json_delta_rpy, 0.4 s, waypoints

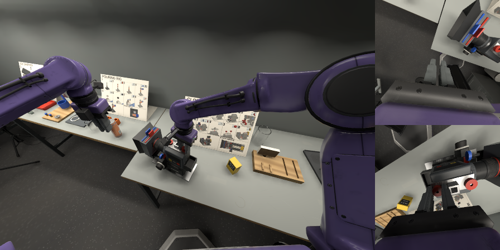R 450 -3 1070, 0 0 -100, 57 82 0, 23. L 479 300 1185, 0 0 -100, -18 -98 0, 12. Base. Camera 131 -3 1537, 70 -3 -71, -4 -100 0

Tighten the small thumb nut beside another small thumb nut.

{"right": {"position": {"x": 0.1, "y": 0.0, "z": 0.9}, "rotation": {"roll": -0.3, "pitch": 0.0, "yaw": -7.6}, "grip": 0.00}, "left": {"position": {"x": 0.1, "y": -0.2, "z": 0.3}}, "base": {"forward": -0.1, "left": 0.0, "turn_left": 0.0}}
